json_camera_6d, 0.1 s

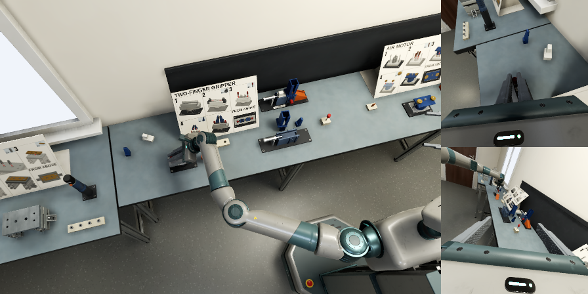R 897 -77 1322, -95 -12 30, 17 -98 12, 128. L -242 52 1482, -70 32 64, -6 -92 39, 14. Base. Camera 1486, 0 -39 -92
{"right": {"position": [0.897, -0.077, 1.322], "rotation": [-0.280, -0.162, -0.946, 0.165, -0.979, 0.119], "gripper": 0.128}, "left": {"position": [-0.242, 0.052, 1.482], "rotation": [-0.712, -0.234, -0.662, -0.059, -0.919, 0.389], "gripper": 0.014}, "base": [0.000, 0.000, 0.000]}

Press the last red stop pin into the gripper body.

{"right": {"position": [0.897, -0.077, 1.322], "rotation": [-0.279, -0.161, -0.947, 0.165, -0.979, 0.117], "gripper": 0.128}, "left": {"position": [-0.241, 0.051, 1.480], "rotation": [-0.717, -0.233, -0.657, -0.059, -0.919, 0.390], "gripper": 0.000}, "base": [0.000, 0.000, 0.000]}
